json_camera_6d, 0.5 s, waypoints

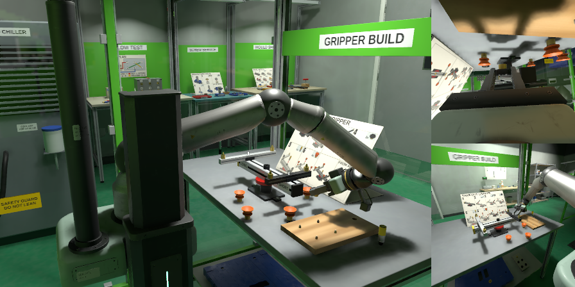R 338 156 1125, -56 35 75, -75 18 -64, 33. Base. Camera 518, -1 -97 -26
{"arm": {"position": [0.338, 0.156, 1.125], "rotation": [0.357, 0.920, -0.163, -0.751, 0.179, -0.635], "gripper": 0.033}, "base": [0.000, 0.000, 0.000]}

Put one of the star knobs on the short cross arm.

{"arm": {"position": [0.277, 0.062, 1.116], "rotation": [0.358, 0.919, -0.163, -0.751, 0.180, -0.635], "gripper": 0.023}, "base": [-0.001, 0.000, 0.000]}
